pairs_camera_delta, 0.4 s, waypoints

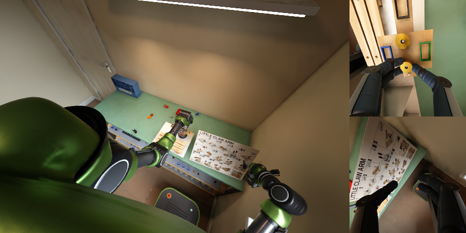R 385 301 618, 13 41 90, 21 88 -43, 41, tips 0 -30 145, 12 28 147, -12 29 147. L 102 103 1030, -6 67 74, 62 -55 55, 16, tips 0 16 145, 12 -16 146, -12 -18 146. Base. Camera 1824, 0 -61 -79

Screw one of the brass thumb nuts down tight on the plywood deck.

R: position x=+0 y=+0 z=+0 rotation rx=+0.0 ry=+0.1 rz=+0.0 grip=+1 thumb thumb_x=+0 thumb_y=+1 thumb_z=+0 index index_x=+0 index_y=+0 index_z=+0 middle middle_x=+0 middle_y=+1 middle_z=+0 | L: position x=+0 y=+1 z=-1 rotation rx=+0.0 ry=+10.3 rz=+13.5 grip=-16 thumb thumb_x=+0 thumb_y=-12 thumb_z=-5 index index_x=+0 index_y=+10 index_z=-3 middle middle_x=+0 middle_y=+12 middle_z=-3 | base forward=+0 left=+0 turn_left=+0.0
